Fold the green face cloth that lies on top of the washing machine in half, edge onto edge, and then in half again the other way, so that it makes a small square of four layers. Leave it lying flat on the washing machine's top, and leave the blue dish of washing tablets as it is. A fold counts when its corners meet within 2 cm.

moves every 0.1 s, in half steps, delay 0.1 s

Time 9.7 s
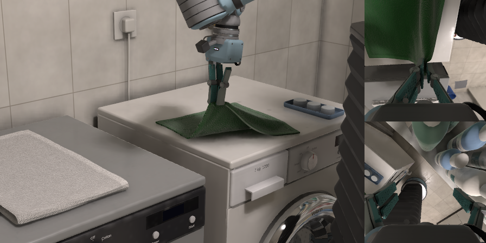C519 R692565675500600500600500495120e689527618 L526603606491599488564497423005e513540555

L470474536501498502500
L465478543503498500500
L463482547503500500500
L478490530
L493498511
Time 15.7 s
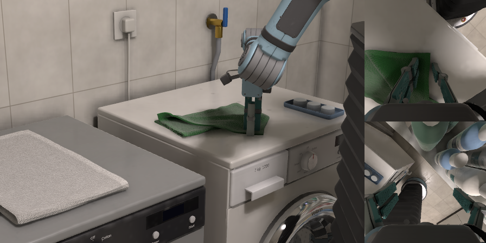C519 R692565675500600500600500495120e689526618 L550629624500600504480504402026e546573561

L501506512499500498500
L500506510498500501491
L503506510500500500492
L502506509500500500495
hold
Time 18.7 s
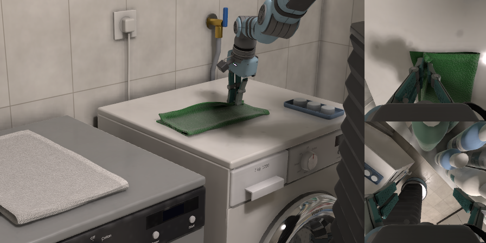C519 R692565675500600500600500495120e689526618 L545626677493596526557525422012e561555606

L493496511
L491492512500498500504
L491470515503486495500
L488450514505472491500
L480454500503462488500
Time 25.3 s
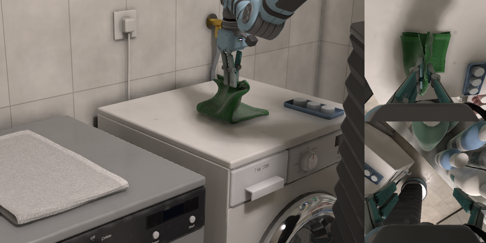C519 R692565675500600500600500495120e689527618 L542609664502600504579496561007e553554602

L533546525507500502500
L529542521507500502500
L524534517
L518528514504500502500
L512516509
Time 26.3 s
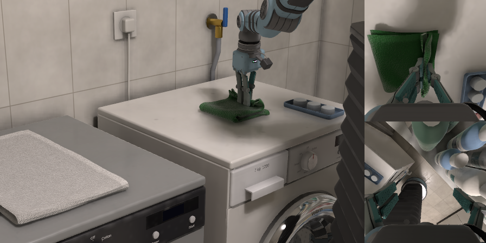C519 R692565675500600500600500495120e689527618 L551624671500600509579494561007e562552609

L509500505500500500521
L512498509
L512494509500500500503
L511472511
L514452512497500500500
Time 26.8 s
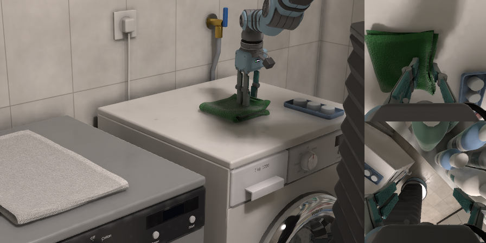C519 R692565675500600500600500495120e689527618 L553624673500600510579494561030e564550610

L518462496494500499500
L517480474493500501504
L515496448493500501500
L511508430492500499500
L508520443
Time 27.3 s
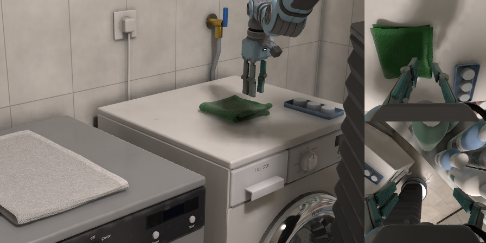C519 R692565675500600500600500495120e689527618 L558616669499600506579497561034e565556606

L508530468493500498500
L508542484492500499500
L507546492
L504526499
L502508499
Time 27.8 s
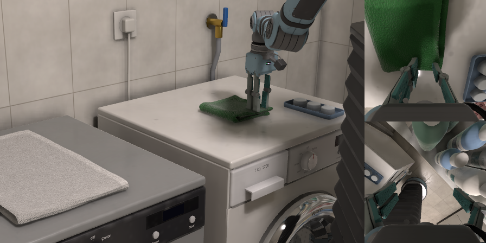C519 R692565675500600500600500495120e689527618 L560625660500600500579500562034e566562600

hold
hold
L500476500503500498505
L500450500506500495520
L499436496508500494500
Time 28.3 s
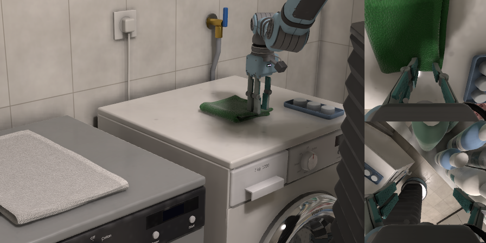C519 R692565675500600500600500495120e689527618 L560624660500600501579499562034e565562600

L498430491509500493529
L499430483511500491500
L501432476511500491529
L502436470513502490500
L502442468511502489500
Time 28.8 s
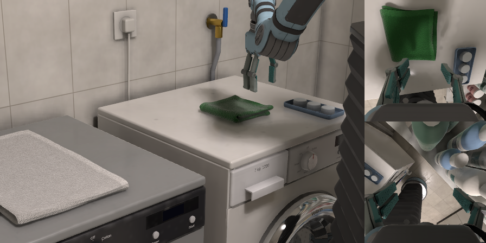C519 R692565675500600500600500495120e689526618 L560606657506599512578487561080e557565592

L501466476
L501488489
hold
hold
hold
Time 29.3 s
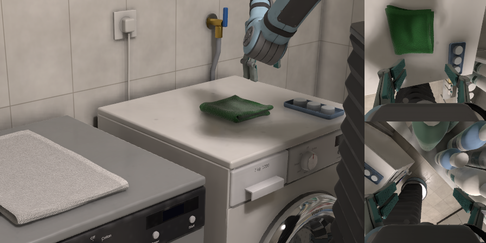C519 R692565675500600500600500495120e689527618 L560598652511598517578480560090e551566588

hold
hold
hold
hold
hold
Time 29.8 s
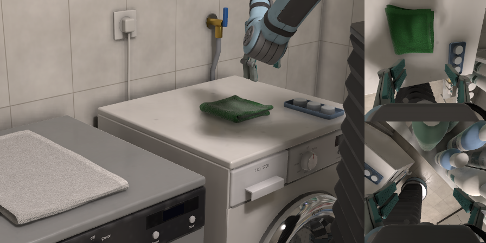C519 R692565675500600500600500495120e689527618 L560598652512598517578480560090e551566588

hold
hold
hold
hold
hold
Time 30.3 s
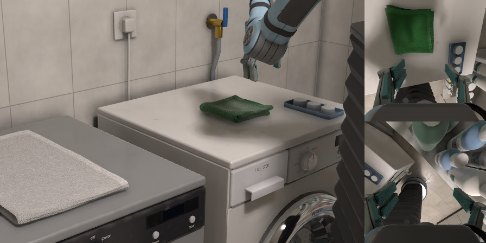C519 R692565675500600500600500495120e689527618 L560598652512598517578481560090e551566588

done
